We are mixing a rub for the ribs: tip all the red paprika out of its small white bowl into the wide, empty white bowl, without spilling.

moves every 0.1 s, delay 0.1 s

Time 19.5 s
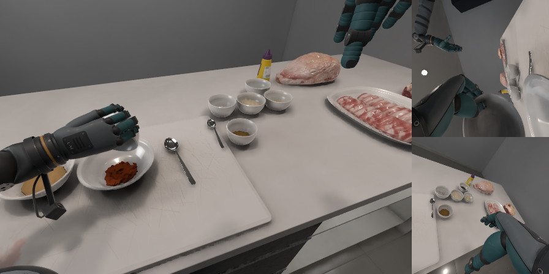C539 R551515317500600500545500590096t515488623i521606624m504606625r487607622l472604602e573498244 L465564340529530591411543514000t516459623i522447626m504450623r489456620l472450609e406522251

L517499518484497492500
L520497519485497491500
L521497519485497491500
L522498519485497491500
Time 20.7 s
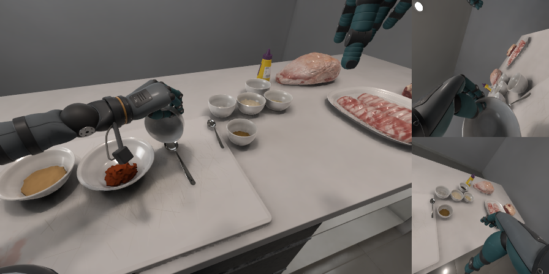C539 R551515316500600500545500590096t515488623i521606624m504606625r487607622l472604602e573498243 L488566361537566565431566472000t515461624i522449625m504450623r488455620l472450609e404547279

L522498510490498494500
L530498514487497492500
L536498515485497491500e526519537
L538497515484497491500
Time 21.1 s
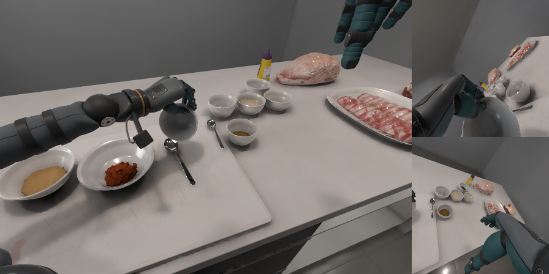C539 R551515316500600500545500590096t515488623i521606624m504606625r487607622l472604602e573498243 L498566366542572555438567460000t514461624i521450625m504450623r488455620l472450609e410554289

L540497513484496492500
L540498511484496492500
L540497510484496492500e537508528
L541497508484495493500t498471486m501506497r501503498
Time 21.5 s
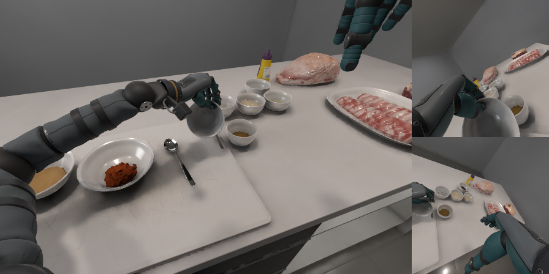C539 R551515316500600500545500590096t515488623i521606624m504606625r487607622l472604602e573498243 L515566372549578538449561440000t514461624i521450625m504450623r488455620l472450609e424561304

L543497506484495494500
L544498504484495494500
L543500501484494495500
L540500500484493496500
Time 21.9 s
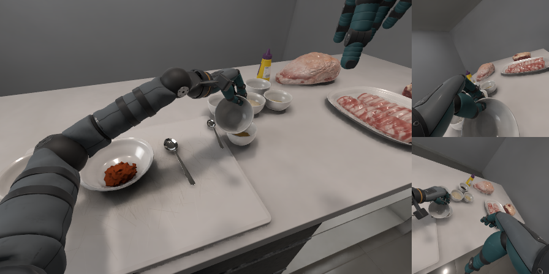C539 R550515316500600500545500590096t515488623i521606624m504606625r487607622l472604602e572498243 L534566375555581521459548422000t514461624i521450625m504449623r488455620l472450609e442562314

L537499499484492497500t500471486
L535499498483492497500
L533499497484492498500
L531500495484491499500
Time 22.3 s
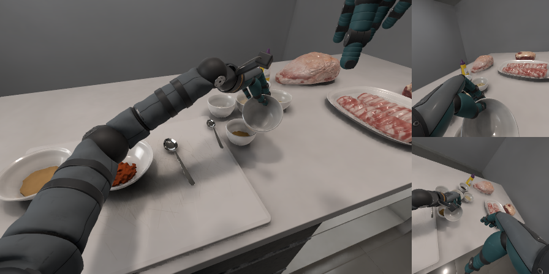C539 R550515316500600500545500590096t515488623i521606624m504606625r487607622l472604602e572498243 L551566375558581506471528408000t514461624i521450625m505449623r488455620l472450609e460560318

L528503494485490500500e538487499
L525507494485489500500
R500500498 L522513494485489501500
L520520493485489502500
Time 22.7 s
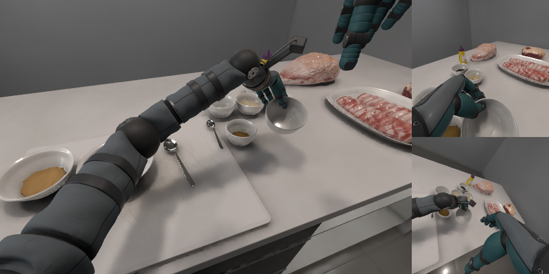C539 R550515316500600500545500590096t515488623i521606624m504606625r487607622l472604602e572498243 L563569373559581495486504401000t514461624i521450625m505449623r488454620l472450609e476556318

L518524493486488502500e531494492
L516527494487487502500t501470486i498518490r501505497
L513529495488487502500
L511533495490490502500
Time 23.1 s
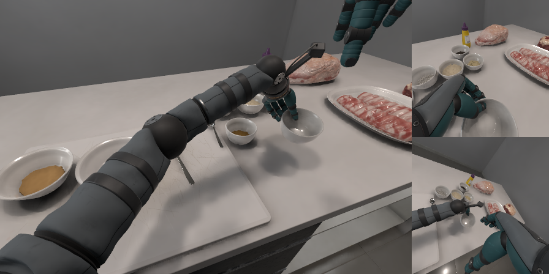C539 R550514316500600500545500590096t515488623i521606624m504606625r487607622l472604602e571497243 L572578371558581488504482402000t514461624i521450625m505449623r488454620l472450609e489553314

L506535497494494502500
L502532498
L500523498t502470486r500504498
L499514498
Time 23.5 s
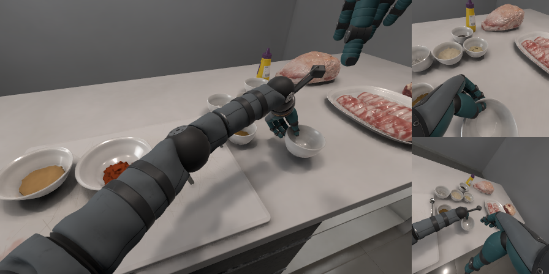C539 R550514316500600500545500590096t515488623i521606624m504606625r487607622l472604602e571497243 L575593371557581486515473405000t514461624i520450625m505449623r489455620l472450609e497557311

hold
L497501497t503470486r501505497
hold
L498500497
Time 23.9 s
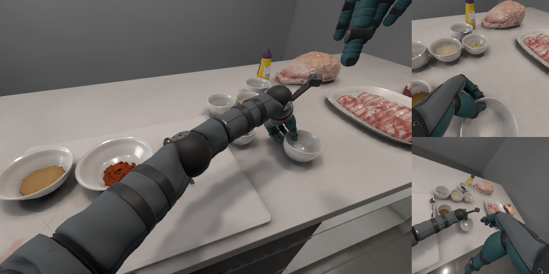C539 R550514316500600500545500590096t515488623i521606624m504606625r487607622l472604602e571497243 L576597371557581486514473405000t514461624i520450625m505449623r487455619l472450609e498559310

Lt502479491i499514494m500504498r501503499
Lt500494498i500504498m500501499r501501500
L499499496t500501500i501500500m500499500r500499500l500499500
Lt500501500i501499500m500499500r500498500l500498500
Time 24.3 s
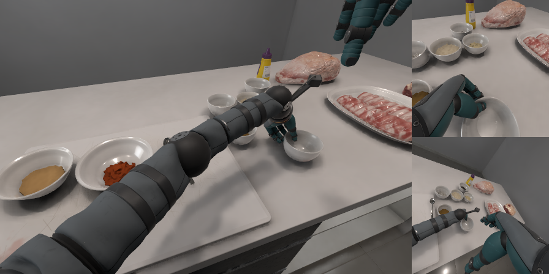C539 R550514316500600500545500590096t515488623i521606624m504606625r487607622l472604602e571498243 L575597371557581486514473405000t514462624i519449625m504449623r487456620l472450609e498559310

Lt500501500i500498500m500498500r499497500l500497500
Lt500502500i500498500m500497500l500497500
Lt500505499i500490500m500493500r500492500l500494500
L498499498500500499500t501511499i500486500m500487501r500482502l500487500
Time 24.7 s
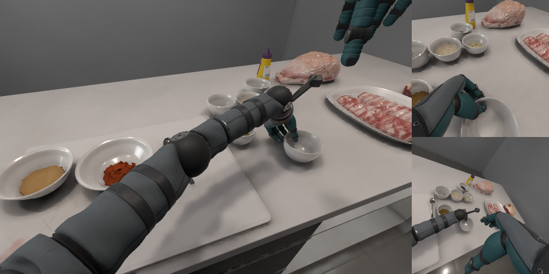C539 R550514316500600500545500590096t515488623i521606624m504606625r487607622l472604602e571498243 L576597370557581486514473405002t514464625i520447625m504447623r487453620l472447609e498559310

L498497498t501515500i500484500m500486501r499481502l500482500
L498491497t501516500i500483500m500485501r500481501l501483501
L498483497m500487501r501489500l500487500
L497475496t500506500r501489500l500491499
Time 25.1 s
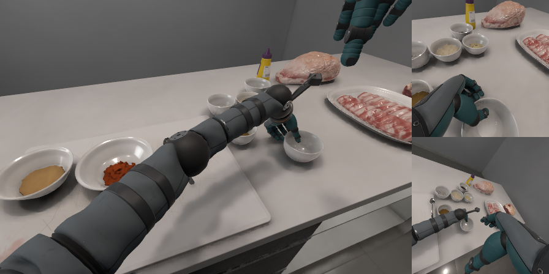C539 R550514316500600500545500590096t515488623i521606624m504606625r487607622l472604602e571497243 L576596370558580485514473405033t515478624i520429625m504431624r486432622l472429610e497558310

L495469494
L490462492
L485460489e484483507
L481464484i501500500
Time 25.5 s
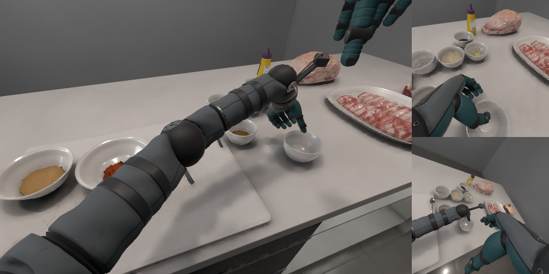C539 R550514316500600500545500590096t515488623i521606624m504606625r487607622l472604602e571497243 L574582369558580486514473405047t515485624i520423625m504423625r487422622l472420609e494553312

L477471480
L477481482
L481490487
L490497493
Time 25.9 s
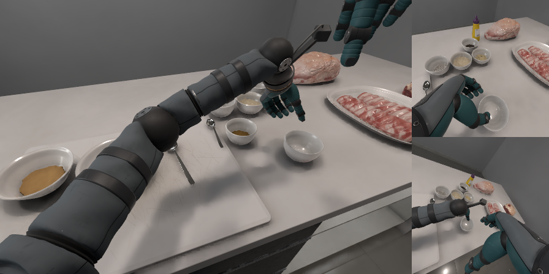C539 R550514316500600500544500590096t515488623i521606624m504606625r487607622l472604602e571498243 L565569362558580486515473405047t515485624i521423625m504423625r487422622l472420609e483550317

hold
hold
hold
hold
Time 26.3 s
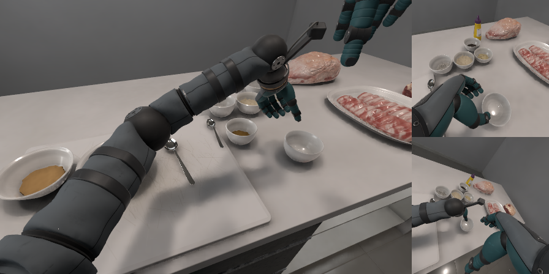C539 R550514316500600500545500590096t515488623i521606624m504606625r487607622l472604602e571498243 L562569361558580486514473405047t515485624i521423625m504423625r487422622l472420609e480550317

hold
hold
hold
hold
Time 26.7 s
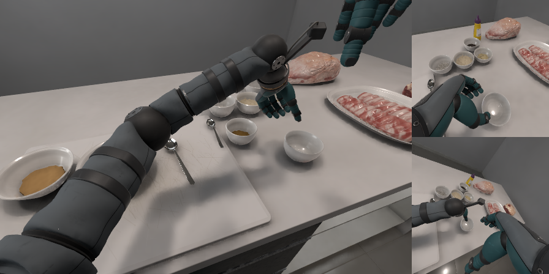C539 R550514316500600500545500590096t515488623i521606624m504606625r487607622l472604602e571498243 L562569361558580485514473405047t515485624i521423625m504423625r487422622l472420609e480550317

hold
hold
hold
hold
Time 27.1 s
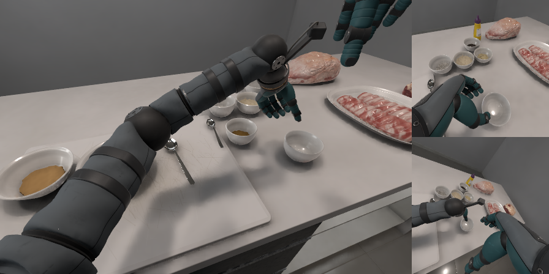C539 R550514316500600500545500590096t515488623i521606624m504606625r487607622l472604602e571498243 L562569361558580485514473405047t515485624i521423625m504423625r487422622l472420609e480550317

done
